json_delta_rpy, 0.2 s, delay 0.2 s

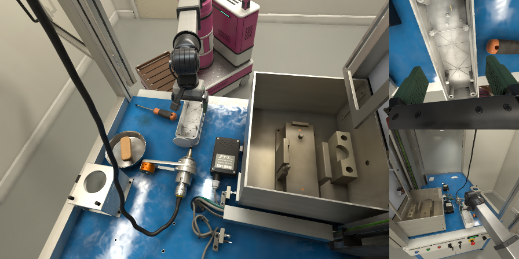R 467 800 86, 8 9 -99, 71 -71 0, 93. Camera 669 1235 697, -22 -48 -85, -83 55 -9

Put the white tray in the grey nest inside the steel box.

{"arm": {"position": {"x": 0.3, "y": 0.3, "z": -10.5}, "rotation": {"roll": -0.1, "pitch": 0.0, "yaw": 0.5}}}
